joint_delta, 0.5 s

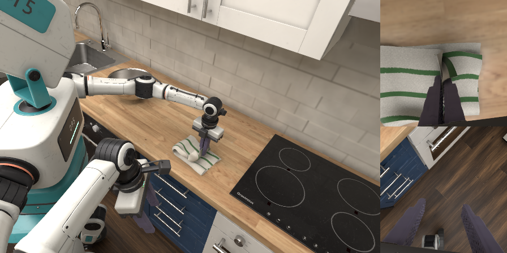R joints 135 61 -109 129 -75 87 -105, 386 -239 198, 27 0 -96, -16 -99 -5, 64. L joints 85 12 -80 46 80 -93 -101, 617 141 38, 0 0 -100, 72 -70 0, 4. Torso joints 392. Camera 388 -558 795, 16 75 -64, 99 -12 11

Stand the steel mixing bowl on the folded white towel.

L497495504490499511494510
